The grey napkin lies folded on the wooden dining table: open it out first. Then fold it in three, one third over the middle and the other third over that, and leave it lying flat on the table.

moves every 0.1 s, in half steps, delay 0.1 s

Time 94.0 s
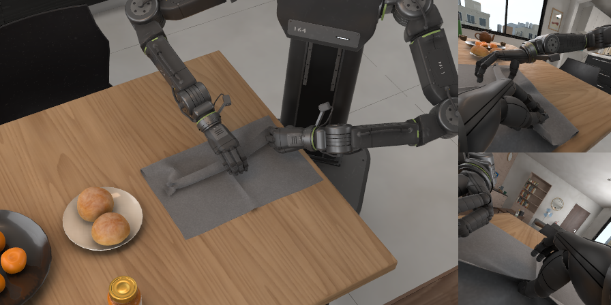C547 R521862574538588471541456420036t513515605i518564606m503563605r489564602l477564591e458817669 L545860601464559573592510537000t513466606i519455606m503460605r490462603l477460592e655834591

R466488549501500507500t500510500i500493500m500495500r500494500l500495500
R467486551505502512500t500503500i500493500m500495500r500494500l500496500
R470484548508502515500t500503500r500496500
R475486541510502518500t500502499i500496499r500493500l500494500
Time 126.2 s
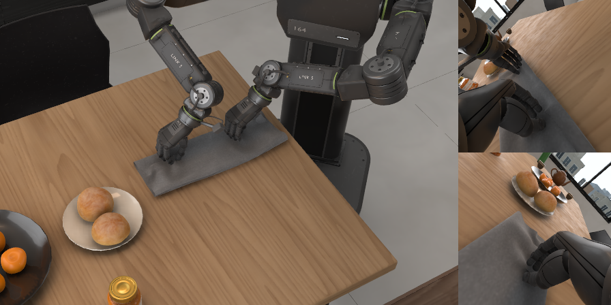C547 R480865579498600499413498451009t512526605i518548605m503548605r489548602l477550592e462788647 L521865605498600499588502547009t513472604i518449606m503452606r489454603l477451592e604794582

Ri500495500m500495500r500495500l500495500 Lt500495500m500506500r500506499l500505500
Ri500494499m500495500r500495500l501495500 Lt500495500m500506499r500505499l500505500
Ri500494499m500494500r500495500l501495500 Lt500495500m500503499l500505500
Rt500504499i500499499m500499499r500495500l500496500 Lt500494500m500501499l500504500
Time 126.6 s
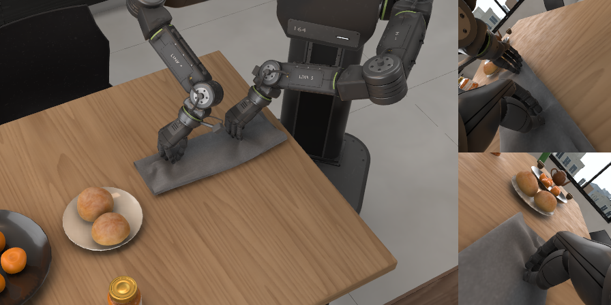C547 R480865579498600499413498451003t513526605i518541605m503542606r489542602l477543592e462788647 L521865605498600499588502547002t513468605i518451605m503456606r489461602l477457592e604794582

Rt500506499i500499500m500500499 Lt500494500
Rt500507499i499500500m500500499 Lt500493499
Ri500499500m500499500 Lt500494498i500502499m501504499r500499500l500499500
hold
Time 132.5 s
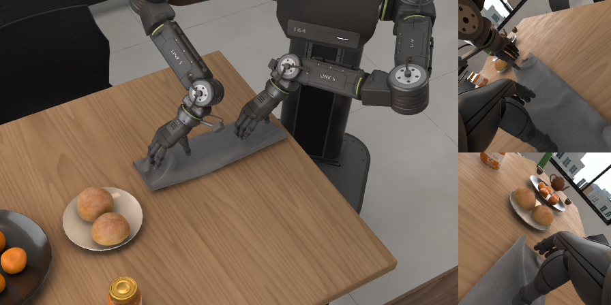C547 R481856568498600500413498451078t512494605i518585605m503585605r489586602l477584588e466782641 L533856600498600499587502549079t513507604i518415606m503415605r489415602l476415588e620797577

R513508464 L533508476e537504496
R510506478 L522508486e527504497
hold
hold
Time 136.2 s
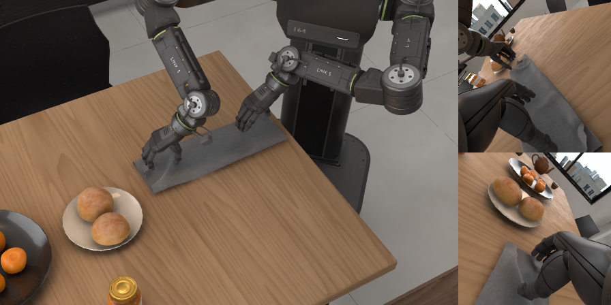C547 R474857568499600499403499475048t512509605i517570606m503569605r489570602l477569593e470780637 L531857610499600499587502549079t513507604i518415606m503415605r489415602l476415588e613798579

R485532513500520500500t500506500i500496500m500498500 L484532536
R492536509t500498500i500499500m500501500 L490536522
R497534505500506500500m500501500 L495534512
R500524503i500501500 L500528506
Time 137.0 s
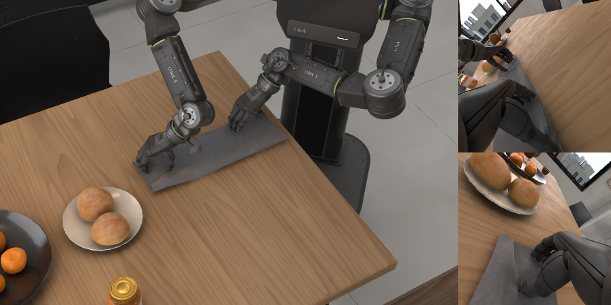C547 R470865571499600500401499488045t513511605i517568606m503569605r489569602l477571591e471783635 L527865617498600499587502549079t512507604i518415606m503415605r489415602l476415588e606805582

hold
hold
R501488501500498500500 L503488500
R503474503500494500500 L504474499
R502452506499488501500 L507452496
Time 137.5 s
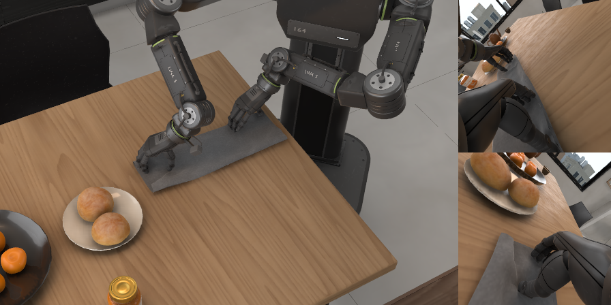C547 R470865571499600500401499488045t513511605i517568606m503569605r489569602l477571591e470783635 L527865617499600499587502549079t512507604i518415606m503415605r489415602l476415588e606805582

R502432509499480501500 L513434491e515440490
R502422517500470503500e489472523 L525422477499498501500e526414487
R497420527500460503500e471458566 L538420464499496501500e548412484
R494426535500454503500 L550426448499494501500e570428483
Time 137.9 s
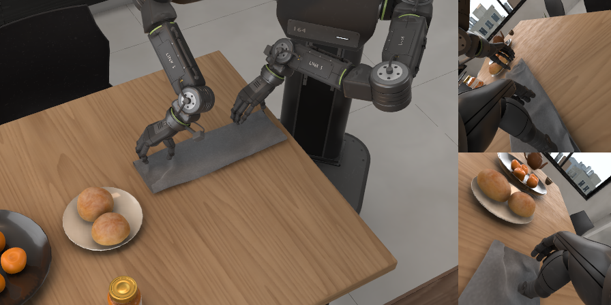C547 R470855572498600500403498476045t513510605i517568606m503569605r489569602l477571591e468778640 L529855615498600499587502549079t513507604i518415606m503415605r489415602l476415588e608797580

R491434541499452501500 L557434438499492501500e583444485
R489442545499452501500 L561442430499492501500
R489450548500450500500e460512603 L564448427499492501500
R487454549501450501500e460532608 L564454424499490501500
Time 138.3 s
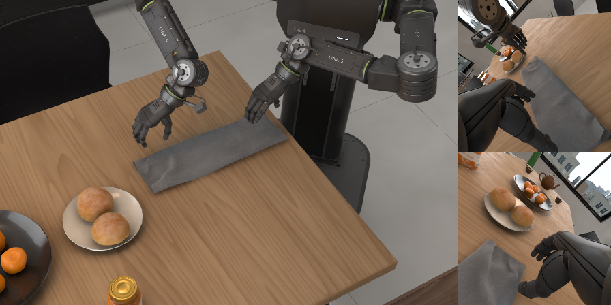C547 R469845579497600498413496452045t513510605i517568606m503569605r489569602l477571591e462774654 L538845605497600498585504553079t513507604i518415606m503415605r489415602l476415588e620787577

R486458550500450503500e464548610 L565458423499490501500
R483460553499452501500e469560613 L567462419499488501500
R483464556499452501500e478562613 L569466418500488500500
R483472553499456501500e487560600 L564470422500488500500
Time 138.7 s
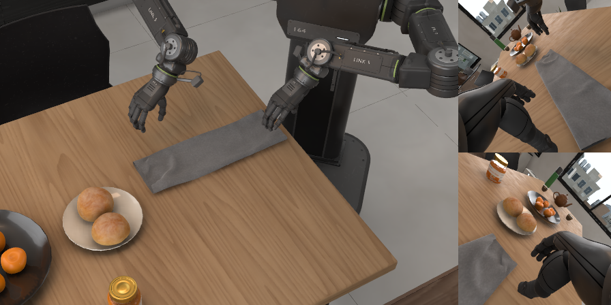C547 R466838586497600497429496429045t513510605i517568606m503569605r489569602l477571591e456780672 L548838592496600497582505558079t513507604i518415606m503415605r489415602l476415588e637783577

R484478549499462501500 L558478430500488500500e576506513
R486484539499470501500 L547484442499490501500
R490490531499478501500 L535490455499492501500
R495494518500486500500 L523494472
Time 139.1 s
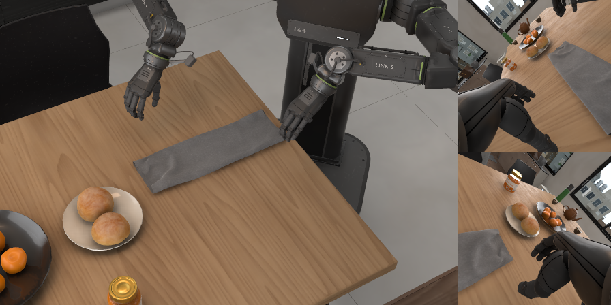C547 R463835594497600495445495416045t513510605i517568606m503569605r489569602l477571591e454789687 L557835581496600497578505562079t513507604i518415606m503415605r489415602l476415588e650782579

hold
hold
hold
hold
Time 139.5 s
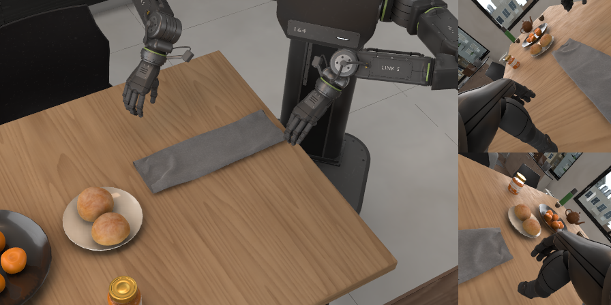C547 R463834595497600495449495414045t513510605i517568606m503569605r489569602l477571591e454791691 L559834578496600497577505563079t513507604i518415606m503415605r489415602l476415588e653783580

hold
hold
hold
hold
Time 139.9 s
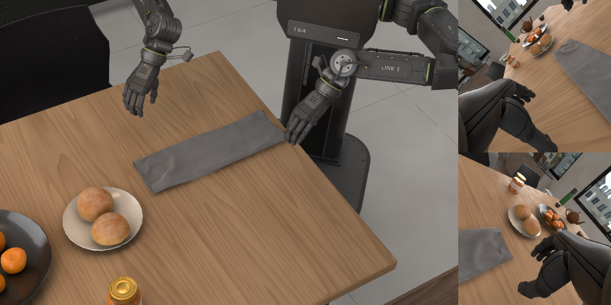C547 R463834595498600495449495414045t513510605i517568606m503569605r489569602l477571591e454791691 L559834578496600497577505563079t513507604i518415606m503415605r489415602l476415588e653783580

hold
hold
hold
hold
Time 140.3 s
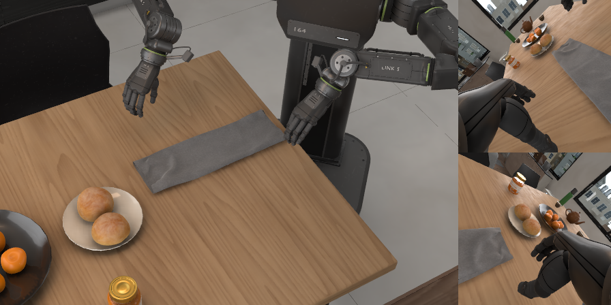C547 R463834595498600495449495414045t513510605i517568606m503569605r489569602l477571591e454791691 L559834578496600497577505563079t513507604i518415606m503415605r489415602l476415588e653783580

done
